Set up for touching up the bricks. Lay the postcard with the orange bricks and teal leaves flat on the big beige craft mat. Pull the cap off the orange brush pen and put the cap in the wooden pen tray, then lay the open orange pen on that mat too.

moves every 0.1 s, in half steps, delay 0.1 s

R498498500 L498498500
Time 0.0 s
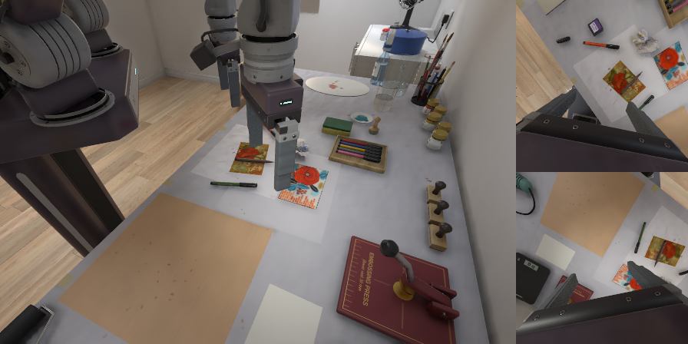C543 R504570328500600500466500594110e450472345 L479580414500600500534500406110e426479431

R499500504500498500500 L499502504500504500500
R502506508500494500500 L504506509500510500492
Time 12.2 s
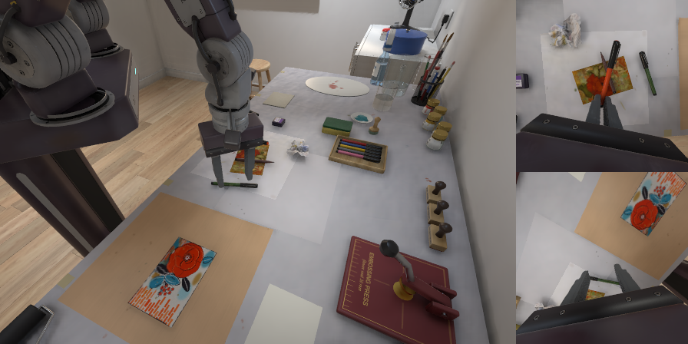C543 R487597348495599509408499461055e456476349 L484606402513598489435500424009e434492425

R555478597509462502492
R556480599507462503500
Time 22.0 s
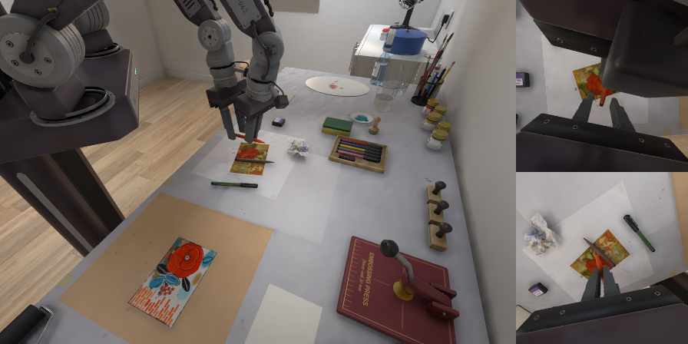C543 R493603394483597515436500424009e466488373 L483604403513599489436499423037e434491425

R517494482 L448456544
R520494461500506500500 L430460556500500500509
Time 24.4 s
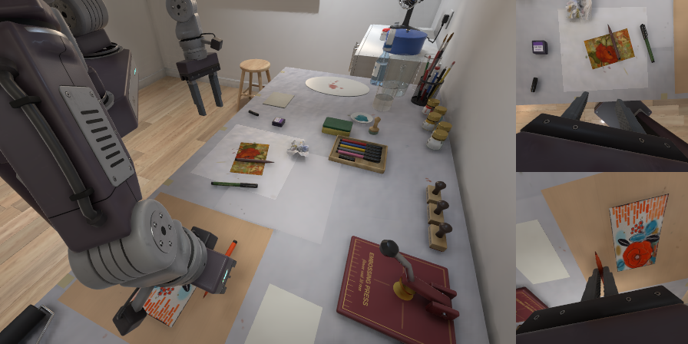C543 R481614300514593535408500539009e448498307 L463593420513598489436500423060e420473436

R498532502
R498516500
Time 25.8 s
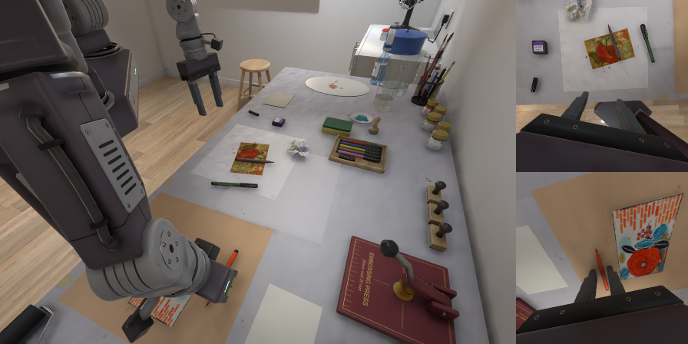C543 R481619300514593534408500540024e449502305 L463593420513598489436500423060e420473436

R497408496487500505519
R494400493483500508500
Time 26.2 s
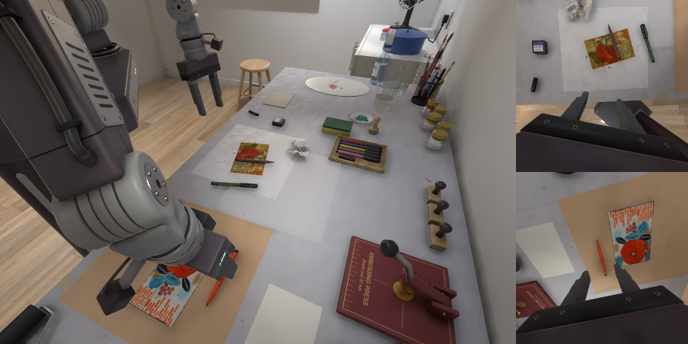C543 R480602299512596525408501540054e446487313 L463593420513598489436500423060e420473436

R497448496491500506500
R498474498495498503500
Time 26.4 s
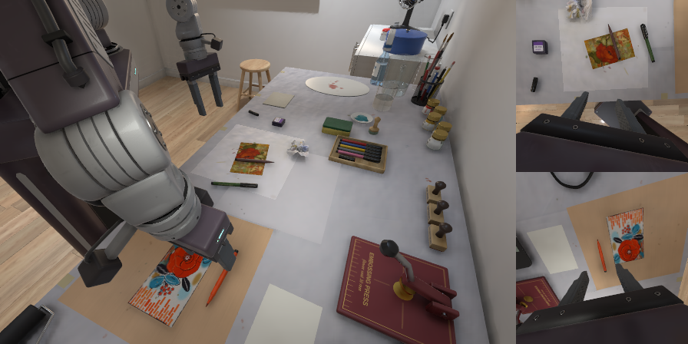C543 R480593298509598519408501540060e444481318 L463593420513598489436500423060e420473436

R498490498
hold
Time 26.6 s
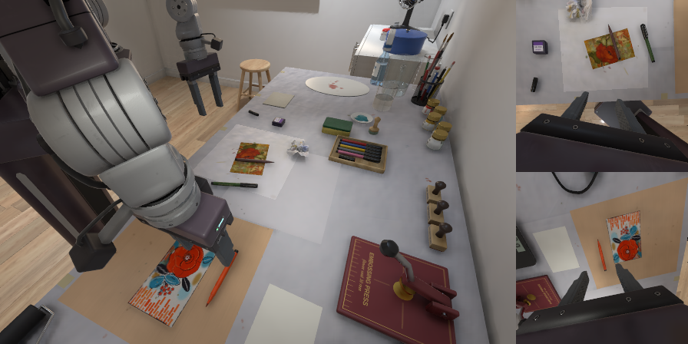C543 R480590298508598517408500540060e443479320 L463593420513598489436500423060e420473436

hold
hold
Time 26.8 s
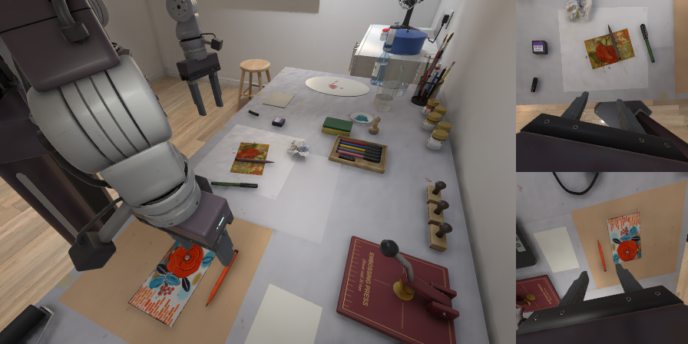C543 R480590298507598517408500540060e443479320 L463593419513598489436500423060e420473436

hold
hold
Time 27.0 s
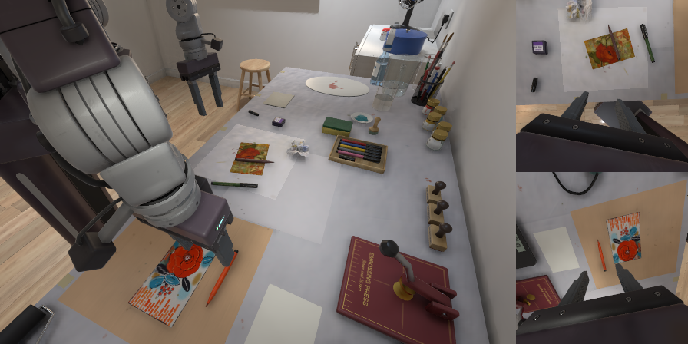C543 R480590298507598517408500540060e443479320 L463593420513598489436500423060e420473436

hold
hold
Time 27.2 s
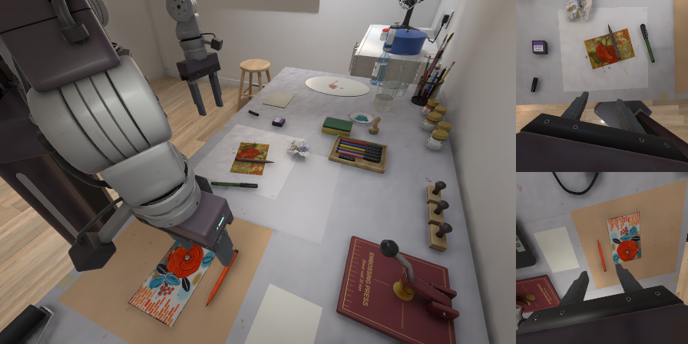C543 R480590298507598517408500540060e443479320 L463593420513598489436500423060e420473436

hold
hold
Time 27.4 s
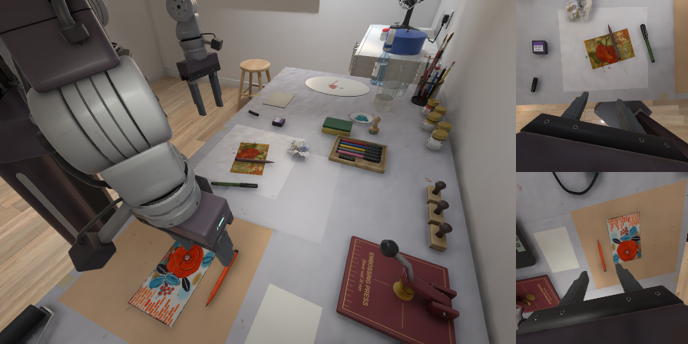C543 R480590298507598517408500540060e443479320 L463593420513598489436500423060e420473436

done
